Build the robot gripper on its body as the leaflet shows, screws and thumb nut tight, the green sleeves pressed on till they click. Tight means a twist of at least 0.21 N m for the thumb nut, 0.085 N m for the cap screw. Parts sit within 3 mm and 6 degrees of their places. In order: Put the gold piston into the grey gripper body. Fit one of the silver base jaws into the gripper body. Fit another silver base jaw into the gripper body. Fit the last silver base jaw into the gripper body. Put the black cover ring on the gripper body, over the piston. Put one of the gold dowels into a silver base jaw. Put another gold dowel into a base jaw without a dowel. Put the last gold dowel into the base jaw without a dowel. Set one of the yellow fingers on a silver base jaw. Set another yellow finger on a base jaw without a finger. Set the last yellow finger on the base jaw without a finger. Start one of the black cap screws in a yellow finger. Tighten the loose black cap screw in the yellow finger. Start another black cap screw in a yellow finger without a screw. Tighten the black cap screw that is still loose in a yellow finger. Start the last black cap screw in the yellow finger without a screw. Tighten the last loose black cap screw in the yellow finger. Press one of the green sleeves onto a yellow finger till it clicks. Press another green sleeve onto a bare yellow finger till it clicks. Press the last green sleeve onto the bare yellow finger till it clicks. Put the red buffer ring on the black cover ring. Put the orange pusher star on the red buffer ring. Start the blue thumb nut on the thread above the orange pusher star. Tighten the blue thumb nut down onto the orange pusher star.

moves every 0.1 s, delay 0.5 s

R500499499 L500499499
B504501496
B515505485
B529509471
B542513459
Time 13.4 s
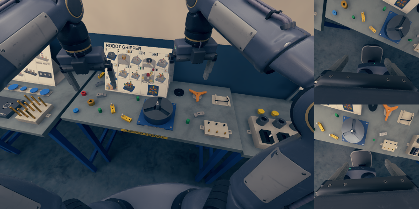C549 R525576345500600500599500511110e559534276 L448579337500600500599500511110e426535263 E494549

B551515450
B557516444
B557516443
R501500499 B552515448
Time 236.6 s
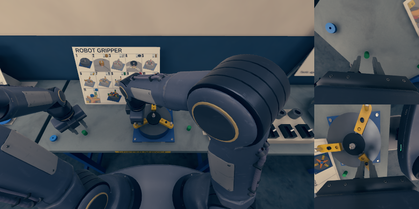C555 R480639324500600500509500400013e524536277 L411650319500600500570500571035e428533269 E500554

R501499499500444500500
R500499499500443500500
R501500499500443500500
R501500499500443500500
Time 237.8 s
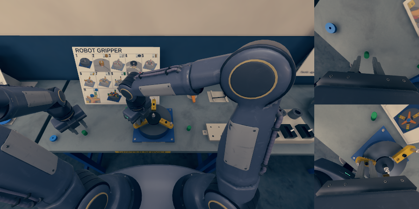C555 R480639325500600500553500585013e540540294 L411650319500600500570500571035e428533269 E500554

R500500499500443500500
R501500499501443500500
R501500499501448500500
R501500499500467500500
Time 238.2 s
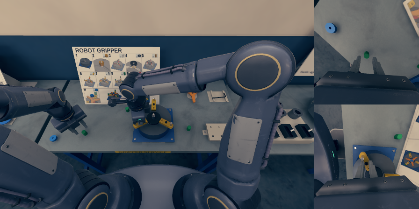C555 R480639325500600500474500597013e545542300 L411650319500600500570500571035e428533269 E500554

hold
hold
R501499499500500500488
hold
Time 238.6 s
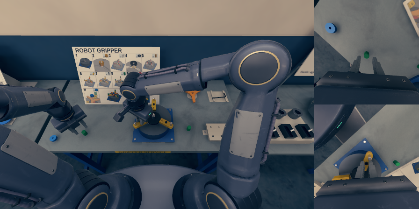C555 R480639325500600500411500546013e549546306 L411650319500600500570500571035e428533269 E500554

hold
hold
hold
hold
R500500499500524500500
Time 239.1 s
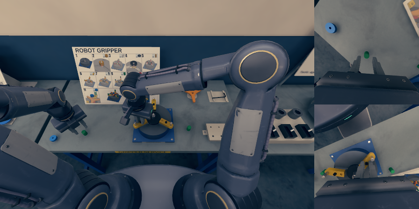C555 R480639325500600500404500527013e550548308 L411650319500600500570500571035e428533269 E500554

R500500499500547500500
R500500499501556500500
R500500499501556500500
R500500499500556500500
R500500499500557501500
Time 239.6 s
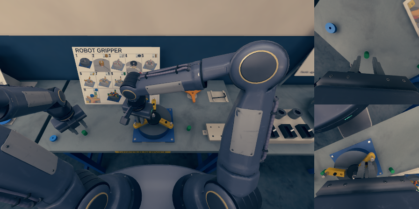C555 R480639325500600500405500530008e550548308 L411650319500600500570500571035e428533269 E500554

R500500499500556500500
R500500499500557500500
R500500499500556500500
R500500500501556500500
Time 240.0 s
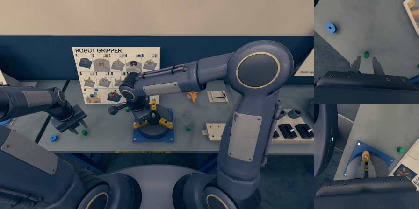C555 R480639325500600500457500590008e546544302 L411650319500600500570500571035e428533269 E500554

R500500500501557500500
R500500500500557500500
R501500499500556501500
R501500499501557500500
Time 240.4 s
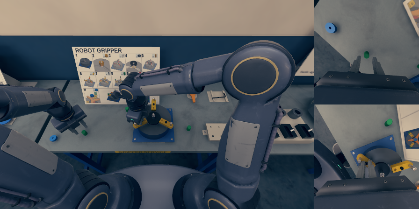C555 R480639324500600500537500593008e542541297 L411650319500600500570500571035e428533269 E500554

R501500500501555500500e491497489
R501500500500556500500
R501500500500556501500
R501500499501556500500
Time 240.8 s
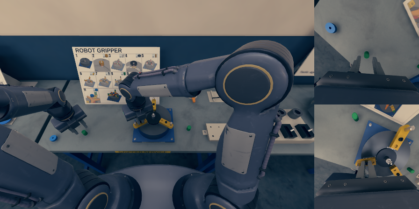C555 R480639325500600499594500534008e537538291 L411650320500600500570500571035e428533270 E500554

R501500499501557500500
R501500499500556500500
R501500499500557500500
R501500499500552500510
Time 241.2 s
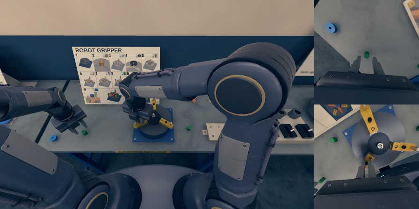C555 R480639325500600499589500455008e533537286 L411649320500600500570500571035e428533269 E500554

R501500499500534500504
hold
hold
R501499499501496500500
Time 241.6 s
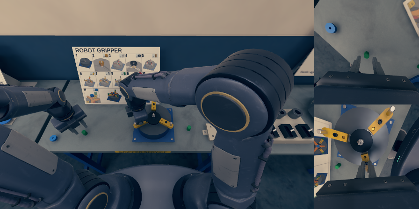C555 R480639325500600500527500404008e527536280 L411649320500600500570500571035e428533269 E500554

R501499499501478500500
R501499498500458500500
R501499499500447500500
R501499499500446500500
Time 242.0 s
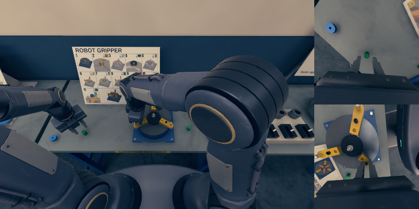C555 R480639325500600500487500401012e523536276 L411650319500600500570500571035e428533269 E500554

R501499499500447500500
R501499499500446500500
R501499500500446500500
R501499499500446500500
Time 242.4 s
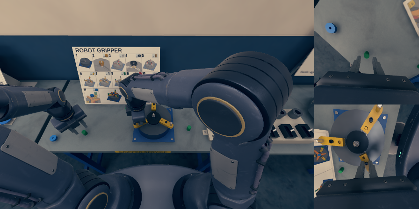C555 R480639324500600500528500404012e526536278 L411649319500600500570500571035e428533269 E500554

R501500499500447500500
R501500499500446500500
R501500499500447500500
R501499499500446500500
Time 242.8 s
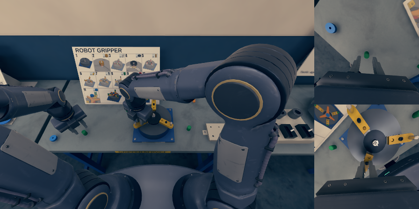C555 R480639325500600500588500453012e531536284 L411649319500600500570500571035e428533269 E500554

R501499499500445500500
R501499499500446500500
R500500499500446500500
R501500499500446500500
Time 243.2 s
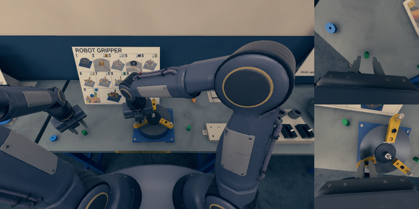C555 R480639325500600500596500529012e536538290 L411649319500600500570500571035e428533269 E500554

R501500499500446500500
R501499499500446500500
R501499499500446500500
R501500499500447500500
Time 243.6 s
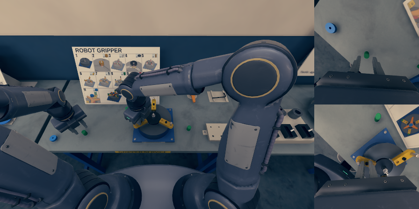C555 R480639325500600500546500589012e541540295 L411649319500600500570500571035e428533269 E500554

R500500499500446500500
R500500499500450500500
R501500499501468500500
hold
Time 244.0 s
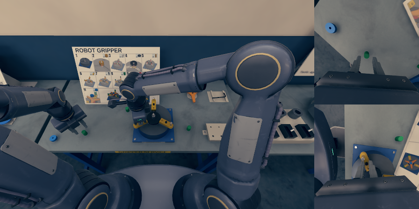C555 R480639325500600500468500595012e545543301 L411649319500600500570500571035e428533269 E500554

R501499499500498501500
R501499499500500500488
hold
hold
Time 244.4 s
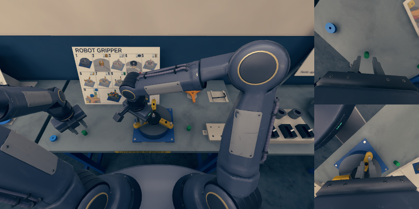C555 R480639324500600500413500549012e548547306 L411649319500600500570500571035e428533269 E500554

hold
hold
hold
R500500499500521501500
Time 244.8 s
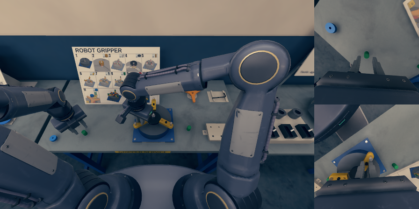C555 R480639324500600500411500545012e549547306 L411649319500600500570500571035e428533269 E500554

R501500499500541501500
R501500499500550500500
R501500499500550500500
R501500499500551500500
R501500499500550500500
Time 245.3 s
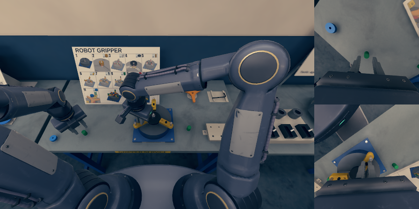C555 R480639324500600500412500547008e549547306 L411649319500600500570500571035e428533269 E500554

R501500499500549500500
R501500499500550500500
R501500499500551500500
R501500499500551500500
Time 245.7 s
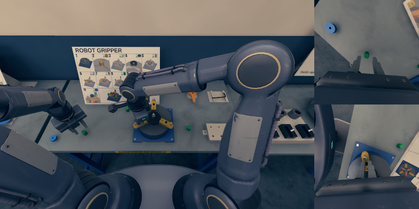C555 R480639324500600500466500594008e546544302 L411650319500600500570500571035e428533269 E500554

R501500499500550500500
R501500499500550500500
R501500499500552500500
R501500499500552500500
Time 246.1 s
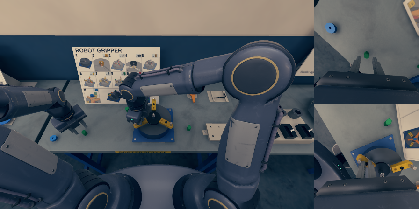C555 R480639325500600500538500592008e542541297 L411649319500600500570500571035e428533269 E500554

R500500499501552500500
R500500499501552500500
R501500499500552500500
R501500499500549501500
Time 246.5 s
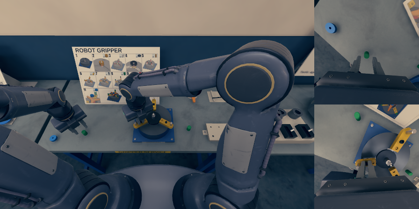C555 R480639325500600500591500541008e538539292 L411649319500600500570500571035e428533269 E500554

R501499499500487500500
hold
hold
hold
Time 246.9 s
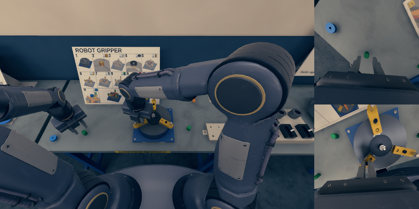C555 R480639325500600500594500467008e533537286 L411649319500600500570500571035e428533269 E500554

hold
R501500499501522500500
R501500499501545500500
R501500499501555500500
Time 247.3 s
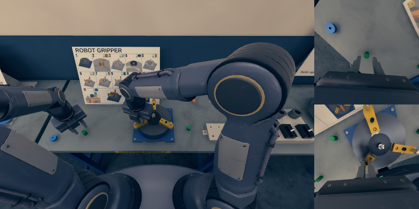C555 R480639324500600500595499469008e533537286 L411649319500600500570500571035e428533269 E500554

R501500499500555501500
R501500499500555501500
R501500499500552500510
R501500499501533500504
R501500499501513500500
